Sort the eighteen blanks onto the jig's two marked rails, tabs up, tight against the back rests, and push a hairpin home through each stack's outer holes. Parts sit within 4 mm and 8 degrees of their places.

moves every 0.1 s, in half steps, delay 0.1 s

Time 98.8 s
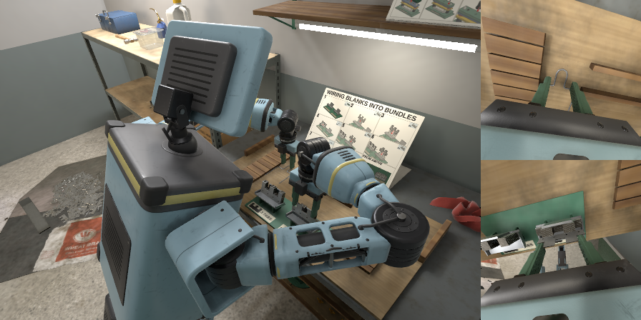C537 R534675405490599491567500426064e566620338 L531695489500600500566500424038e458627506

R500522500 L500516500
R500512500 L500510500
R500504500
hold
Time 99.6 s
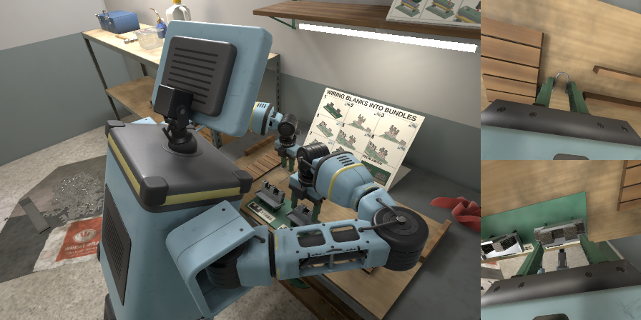C537 R534678405490599492567501426071e567622337 L531698489500600500566500424024e458628506

hold
hold
R500486500 L500488500
R500472500e500478498 L500474500
R500464500 L500450500e498470502
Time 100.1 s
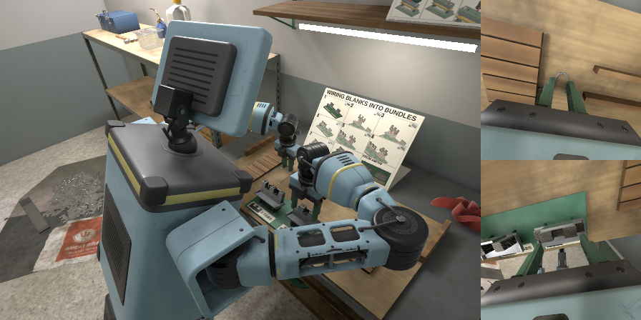C537 R534677406490599492567501426071e566620337 L531697489500600500566500424024e458627506

R502466502 L500434500500506500500e494462503
R507468507500504500500 L500426500502528500500e496460500
R510476513502506500500 L498436498502550498500e494470503
R515484520502508498500 L497440492502560496500e489472505
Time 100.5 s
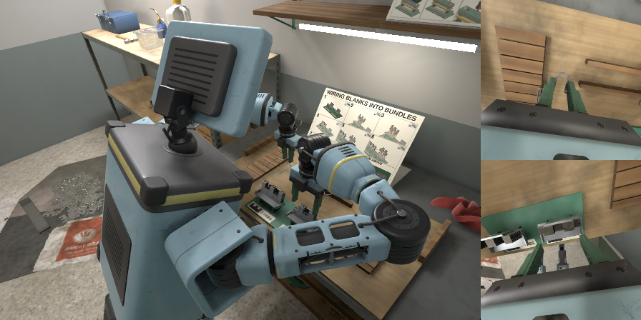C537 R535670406490599492566501425071e566616338 L531683489500600501554500416024e456619507

R519492526502510498500 L492444487502562496500e489476505
R521498528502510498500 L487448475502562496500e487478506
R523502525502510498500 L484456466500564496500e485480506
R521508526502508498500 L477470456500562496500
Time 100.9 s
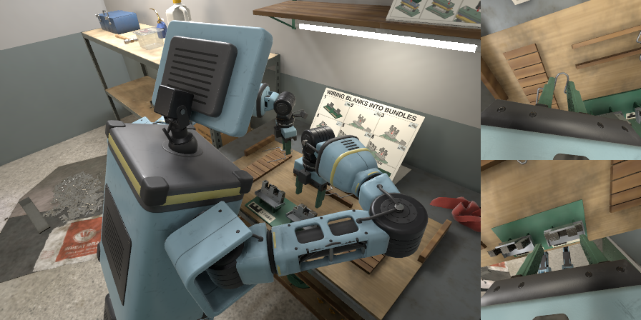C537 R539668411491599494561501421071e566616340 L530673486504600501517500401024e454615508

R521506528502508498467 L474476453500562496500
R521506528502510498500 L472486449500562496500
R521506526502510498500 L470490447498562496500
R521506526502508498500 L469494445498562496500e491500505
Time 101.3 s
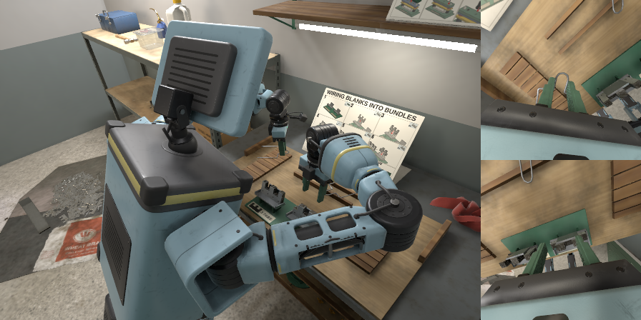C537 R544669418492600496555501416041e565617345 L524667475507600498465500406024e450614510

R521506526502508498500 L471496445496562497500e494498503
R521504528502510496500 L471494445496562497500
R523504527502510496500 L469492445496562497500
R523504525502510498500 L467494446496562497500
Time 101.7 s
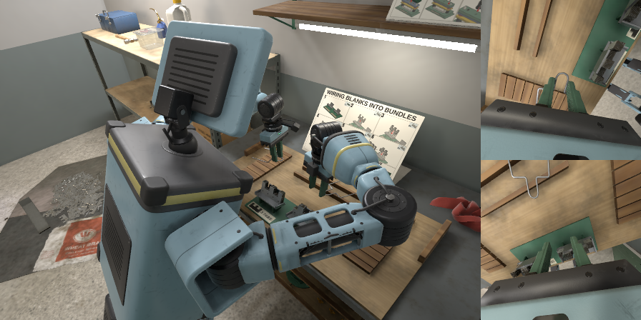C537 R548671423494600497549500413038e565617349 L517666463508599492427500432024e449614511

R521506526502508498500 L467496446496562498500
R521506526502508498500 L469496445496562498500
R521506528502510498500 L469494445494564499500e511502495
R521504528502510498500 L467494446494562499500e513498492
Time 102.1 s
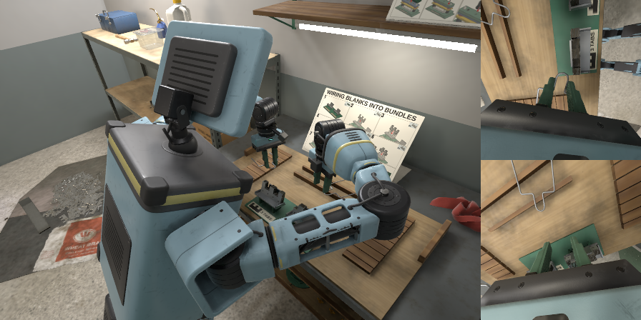C537 R553672429495600498543501410038e564618353 L510665452504599485404500473024e450616510

R521504526500508496500 L465494446494562501500
R521504526500508496500 L465494446494562501500
R521508526502510498500 L466496448494562501500
R521508528502510498500 L468494447494562501500
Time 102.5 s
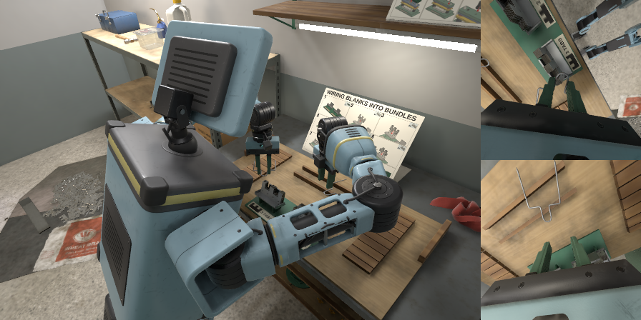C537 R557673434497600498538500407038e563618358 L504664441497598481401500513024e454616508

R521508526502508498500 L468494447496562502500e534498478
R521512524502506498500 L466494448496562502500
R521516522502504498500 L465494446496560502500
R517522520500502498500 L460500438496546502500
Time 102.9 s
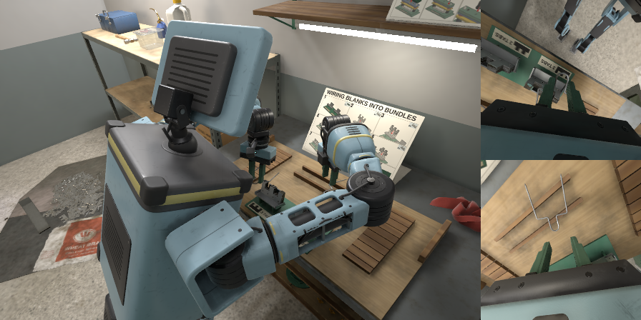C537 R562675440498600500531500405038e561620363 L496662429486597482421500561024e463617502

R514522518 L462512436498530502500
R510528515 L476544454498514502500
R509530511 L494574481e513538490
R507532509 L502574498500500500500
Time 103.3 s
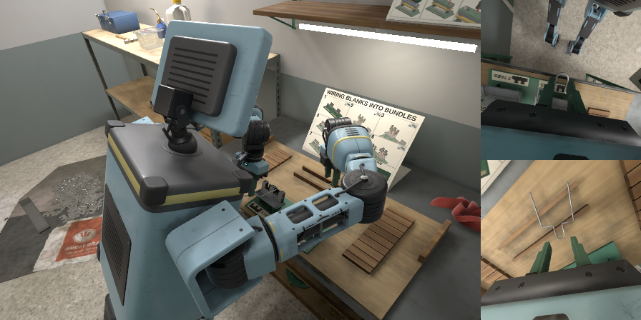C537 R565681444499600500531500405038e559623367 L489668418481597484434499575024e469622497

R505530505 L504556503
R500522502 L502532504
R500512500 L502516502
R500504500
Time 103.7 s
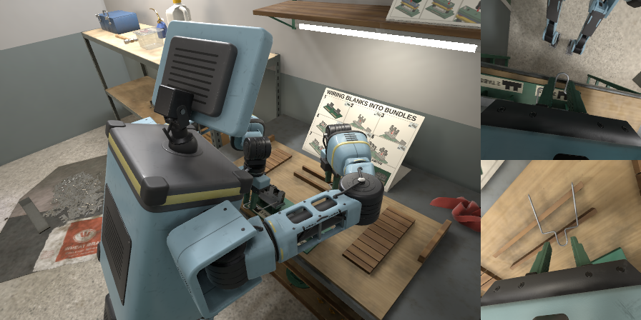C537 R566686445499600500531500405038e559625368 L490679418481597484434500575024e469627497

hold
L500500502
hold
hold
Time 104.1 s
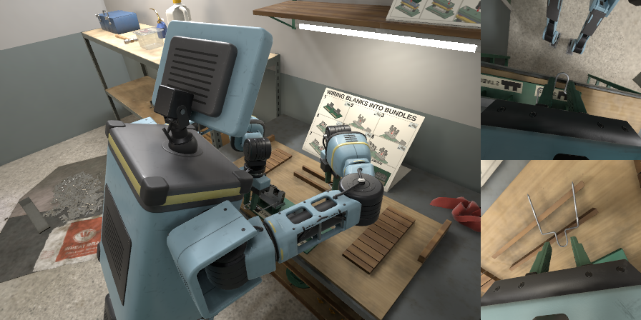C537 R566686445499600500531500405038e559626368 L490679419481597484434500575024e469627497

hold
L500500504
L501500506498500502500
L503500508
L505500507
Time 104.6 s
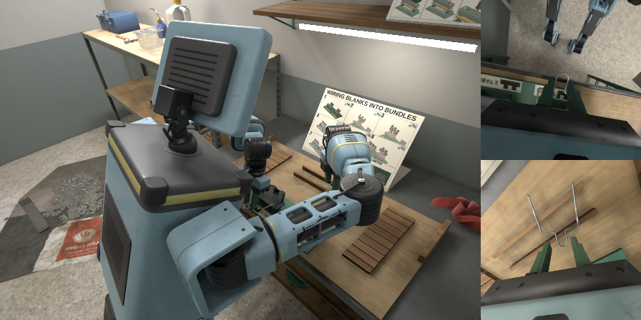C537 R566686445499600500531500405038e559626368 L490679420481597484434500575024e468628498

L507502505
L507502505
L507502505
L507502505
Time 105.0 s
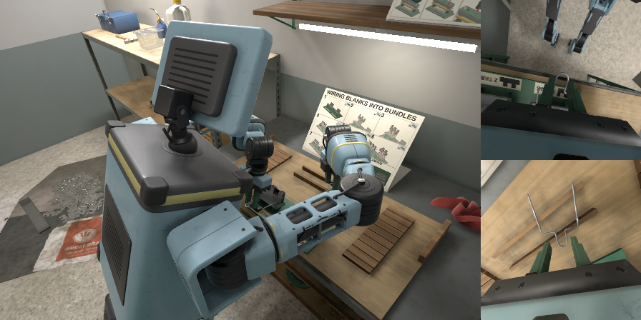C537 R566686445499600500531500405038e559626368 L492679421480597484434500575024e468628499

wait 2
L500500500
hold
L502500502
L514504512
R500504500 L527510525
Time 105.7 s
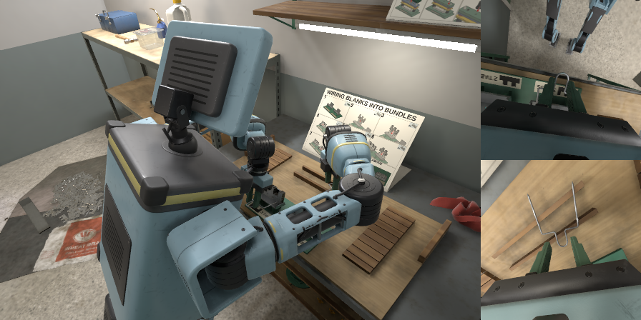C537 R566686445499600500531500405038e559626368 L493680422480597484434500575024e467628499

R500520498 L539514536
R500536496 L543514539e493500507
R502536498 L539512536
R502526500 L529510527
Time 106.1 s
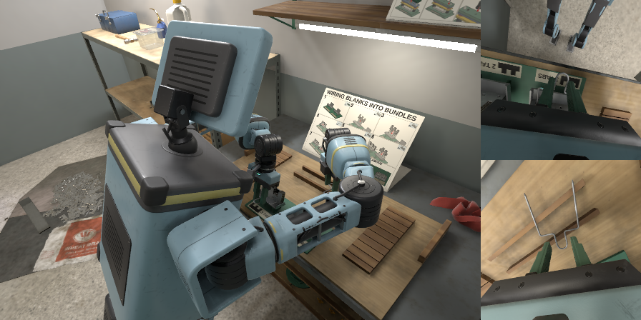C537 R565691444499600500531500405038e559629368 L501682429480597483434500575024e466629500

R500516500 L520508520
R498510500 L514506512
L507502507
R500502500
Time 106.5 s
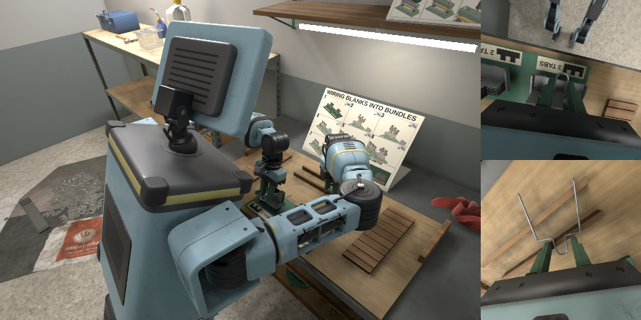C537 R566694444499600500531500405038e559630368 L505684432480597483434500575024e466630500

hold
R500502500500500500462 L500500500502500500515
L500500500502500500511
hold
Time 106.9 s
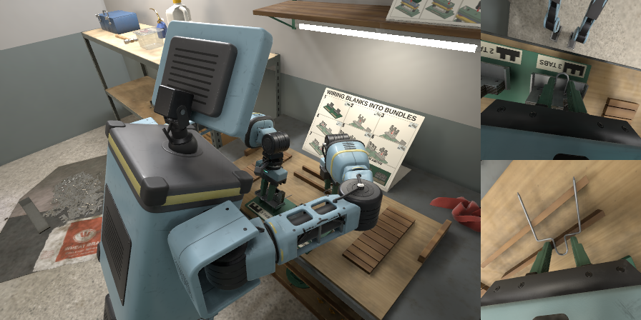C537 R566694444499600500531500405025e559630368 L505684433481597484434499575037e466630500

hold
R500500500 L500498500
R500490500 L502486502
R500474500 L502472504
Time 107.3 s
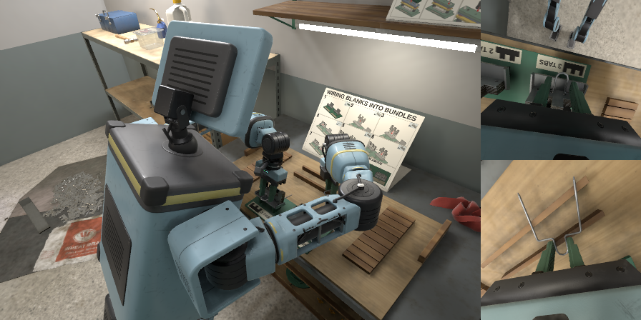C537 R566694444499600500531500405024e559629368 L505683433480597484434499575035e466629500

R500448500 L502464504
R496426498500498500500 L498466504
R487410490498492504500e503450490 L497468508
R475406475497486508500e505446477 L491470511500500498500
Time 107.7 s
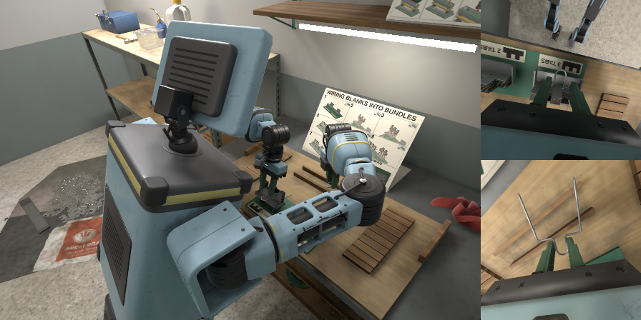C537 R565680443498600500533500406024e560622366 L505676434481597484434499575035e465625501

R454424453497484510500e513458460 L486474516502500496500
R438450433495482511500e519480441 L482482518503500496500
R428472422493482511500e519492437 L480486520505500495500
R426482418493482511500 L479486523505500495500
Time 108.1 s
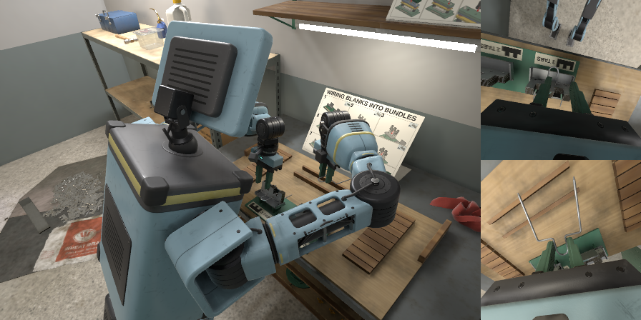C537 R553667431492600496545501411024e563616355 L502671438484598486434500575035e461622504

R424490418493484509500 L477488523505500495500
R424494418493484509500 L477490523505500493500
R424492416493482511500 L479488523505500493500
R424490416493482511500e506496451 L478488521505500495500
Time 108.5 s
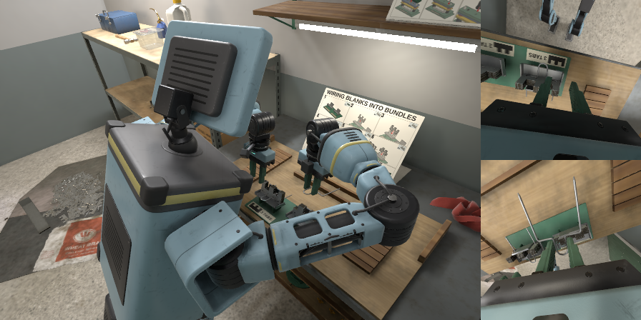C537 R537665413486599491556500417024e566616344 L497669443489599490434500575035e455620508

R424490416493482509500e503492457 L478488521505500495500e474486515
R422492417493484509500e501496462 L477490523505500495500e470484516
R424498418495488509500e500498464 L477488523505500493500
R430512424495492507500 L477490523505500495500
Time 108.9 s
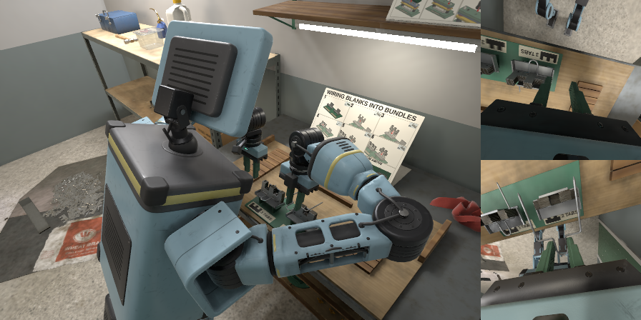C537 R521663395482597486565501424024e566615334 L492666447493600494434500575035e449617511

R456544451 L479490523505500495500
R483574480498498502500 L479488523505500495500
R500576498 L479488523505500493500
R504558503 L479488523503500496500
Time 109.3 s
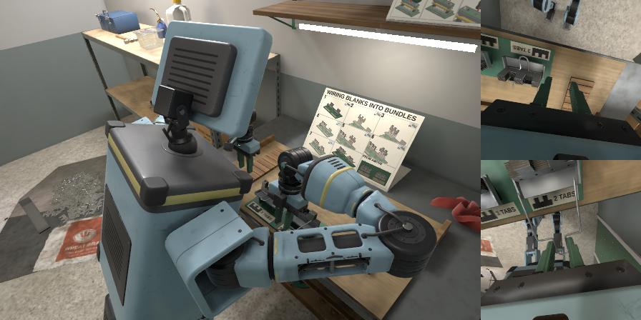C537 R515674388481597483567500426024e567620332 L488664452497600498434500575035e444616513

R502532504 L482492516504500498500
R502516502 L489496509502500498500
L497498504
hold
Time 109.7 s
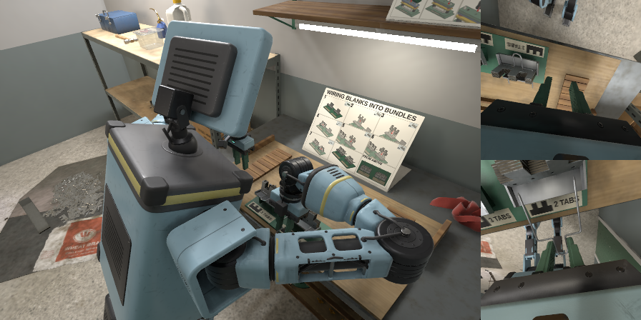C537 R516680389481597484567501426024e567625332 L484663455499600499434500575035e438616515

L500500500
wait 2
R500500504500500498500
R503500506
R505500507
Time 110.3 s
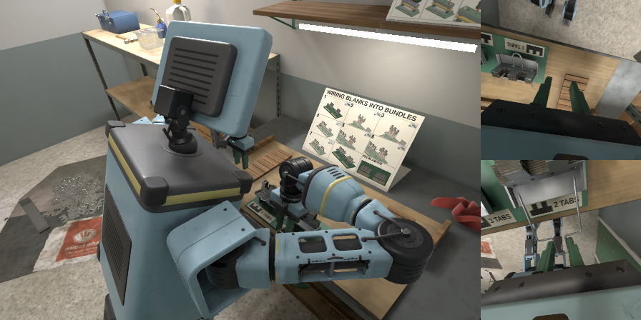C537 R516680389482597484567500426024e567625333 L484663455499600499434500575035e438616515

R507502507
R507502505e500494500
R507502505
R507502505
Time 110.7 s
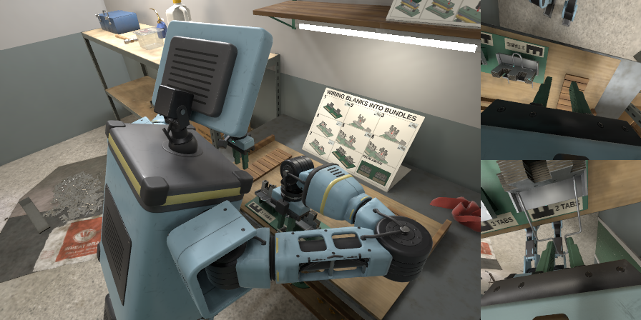C537 R517680391482597484567500426024e567624333 L484662455499600499434500575035e438615515

R507504505
hold
hold
hold
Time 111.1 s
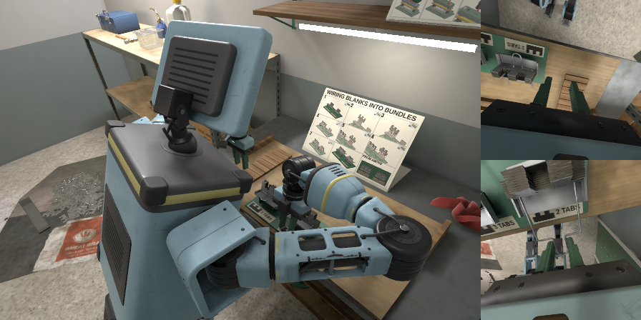C537 R518681392482597483567500426024e567624333 L484663455499600499434500575035e438616515

R514504512
R529508525
R538512534
R543514537
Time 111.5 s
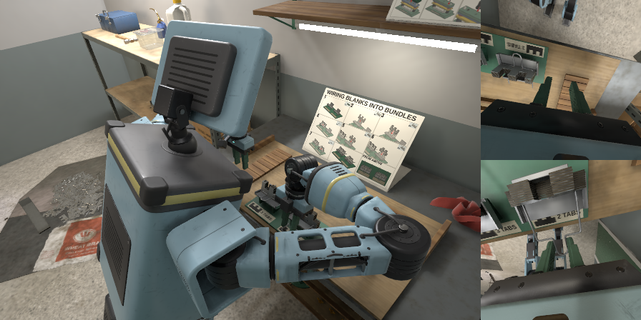C537 R522682395482597483567500426024e567626335 L484663455499600499434500575035e438616515

R538512534
R529510527
R520508518
R514504512502500500514
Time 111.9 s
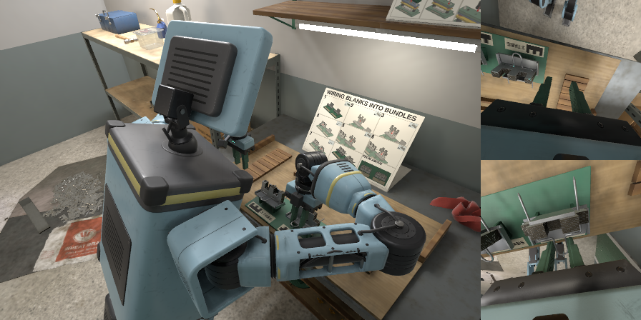C537 R529684402481597483567500426024e566627338 L484663455499600499434500575035e438616515

R507502505502500500511
R502500502
hold
R500498500
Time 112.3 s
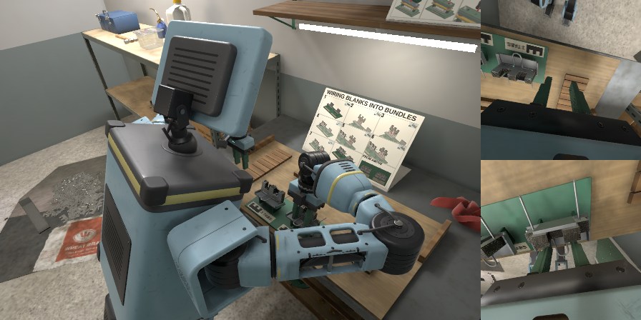C537 R531685403482597484567501426035e566627338 L484663455499600499434500575035e438616515

R502482502
R504464500e500474500
R515446488502500498500
R527436473503500496500
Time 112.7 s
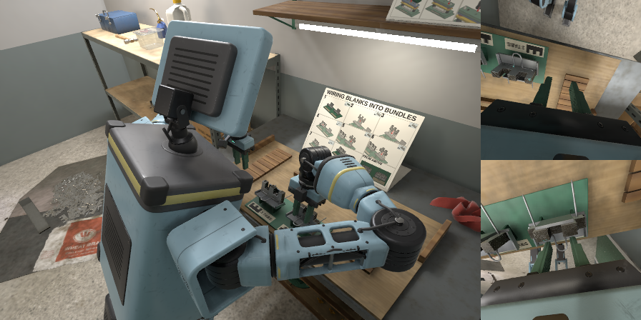C537 R532678402482597485567500426035e567623337 L484663455499600499434500575035e438616515

R542444451509500491500
R551462436512500486500
R554470429512500484500
R550470432512500484500e480486404
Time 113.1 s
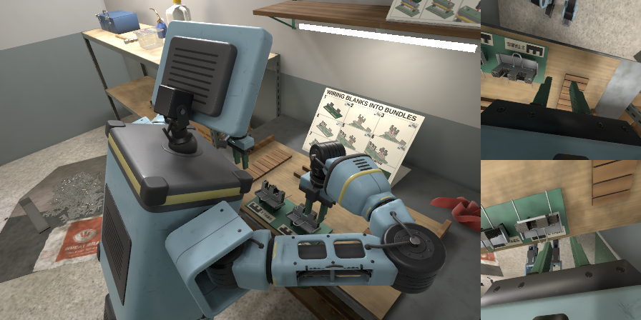C537 R542668390491599493567501426035e565619319 L484663455499600499434500575035e438616515

R543474442510500487500e478486416
R533480456509500491500
R523488473505500493500
R512494484
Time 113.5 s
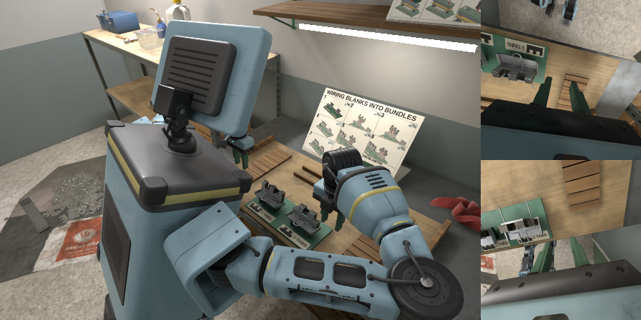C537 R550664380498600500567501426035e561617304 L484663455499600499434500575035e438615515

R503498496500500498500
hold
R500500500
hold
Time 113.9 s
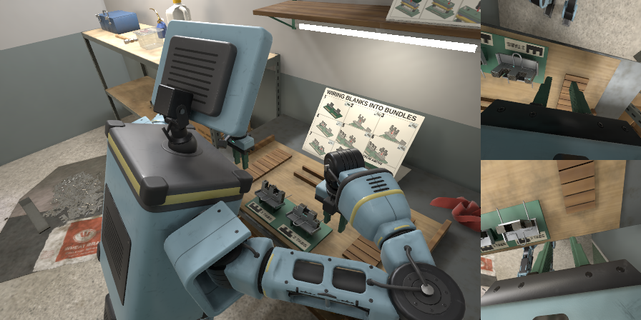C537 R550664379499600500567500426035e561617303 L484663455499600499434500575035e438615515

hold
hold
hold
hold
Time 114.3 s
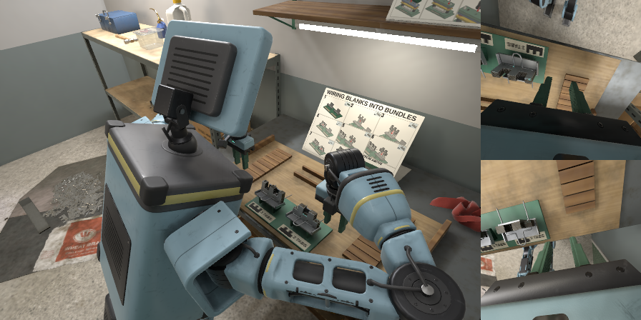C537 R550663379499600500567500426035e561617303 L484663455499600499434500575035e438615515

hold
hold
hold
hold
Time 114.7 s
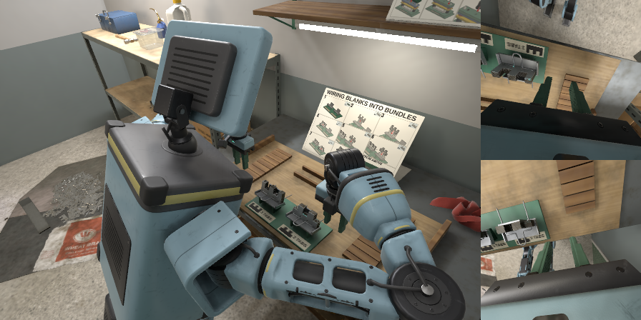C537 R550663379499600500567500426035e561617303 L484663455499600499434500575035e438615515

done
